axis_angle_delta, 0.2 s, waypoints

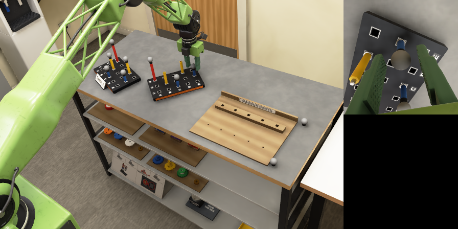R 1053 157 68, 0 0 -100, 0 -100 0, 44. Base. Camera 32 -697 1034, 51 53 -68, 61 -78 -15

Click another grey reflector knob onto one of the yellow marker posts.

position: 0.0 0.0 1.1
